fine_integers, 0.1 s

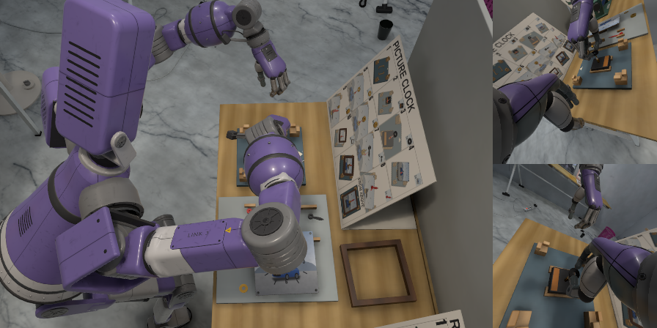R 500 34 67, 0 1 -100, 66 76 0, 9, tips 18 30 107, 18 63 108, 6 44 65, -10 42 57. L 567 212 77, 0 0 -100, -32 95 0, 30, tips 15 -24 124, 21 -69 126, 4 -69 125, -12 -70 122. Base. Camera 241 -540 1043, 15 48 -86, 93 -36 -4
50014,3380,6710,-10967,-29389,-96,859,1761,3004,10659,1771,6290,10778,620,4436,6469,-1006,4178,5744,56745,21154,7732,5134,-30990,44,3006,1520,-2418,12430,2091,-6910,12560,414,-6938,12536,-1244,-6971,12165,0,0,0

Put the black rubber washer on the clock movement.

50035,3340,6512,-10845,-29056,-188,0,1761,3397,10453,1820,5792,10569,621,4445,6471,-1001,4101,5799,56752,21146,7728,5133,-30989,42,3043,1515,-2427,12432,2096,-6903,12561,410,-6932,12539,-1247,-6964,12168,-12,15,-1
